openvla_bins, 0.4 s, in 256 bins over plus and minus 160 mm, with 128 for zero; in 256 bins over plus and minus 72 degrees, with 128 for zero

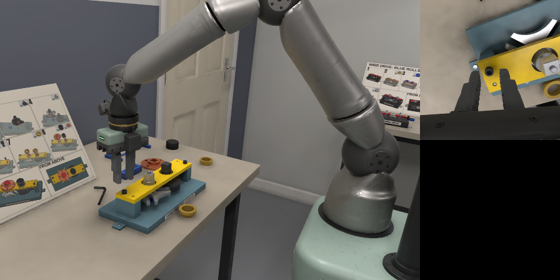R -205 85 874, -8 94 33, 66 -20 72, 24. Camera 1360, 8 -94 -33

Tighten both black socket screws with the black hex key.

113 121 149 127 147 135 55
